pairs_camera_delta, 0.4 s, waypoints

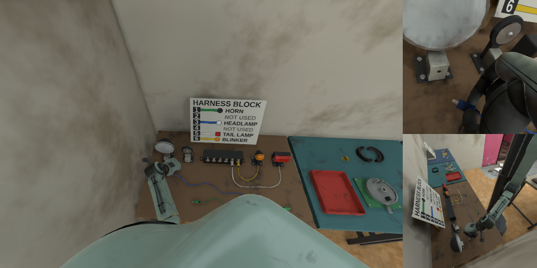R -195 226 1023, -22 55 80, 70 -48 52, 1, tips 22 41 128, 25 67 131, 8 54 76, -14 52 68. Base. Head -51 52. Camera 973, 0 -62 -79

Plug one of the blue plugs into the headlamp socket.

position x=-16 y=-2 z=+0 rotation rx=-0.4 ry=+5.8 rz=+16.0 grip=-1 thumb thumb_x=+2 thumb_y=+14 thumb_z=-7 index index_x=+3 index_y=-14 index_z=-9 middle middle_x=+0 middle_y=+0 middle_z=+0 ring ring_x=+0 ring_y=+0 ring_z=+0 | base forward=+0 left=+0 turn_left=+0.0
